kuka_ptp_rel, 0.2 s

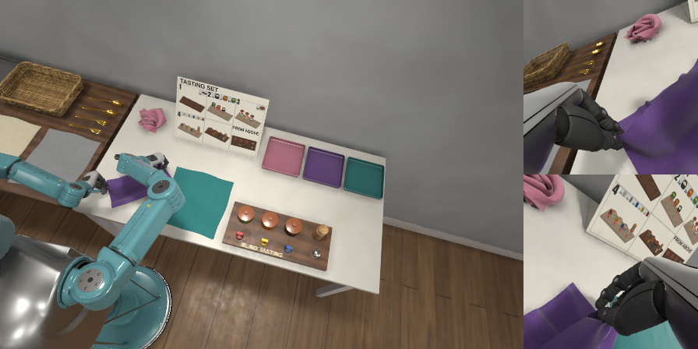R joints 85 17 -110 79 46 -74 109, 572 -131 879, 0 0 -100, 85 -52 0, 0, tips 16 44 122, 26 53 125, 4 52 123. L joints 81 18 -113 111 32 -89 140, 438 53 882, 11 -18 -98, -86 -51 0, 0, tips 12 -42 125, 22 -47 125, 4 -49 126. Torso joints 355. Base. Camera 36 -581 2051, 46 0 -89, 18 -98 10

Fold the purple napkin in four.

R: PTP_REL {A1 -1.87, A2 -2.79, A3 0.23, A4 -6.05, A5 -0.13, A6 2.31, A7 -1.76}
L: PTP_REL {A1 -0.95, A2 0.94, A3 -0.65, A4 -3.57, A5 -1.33, A6 3.77, A7 -1.66}
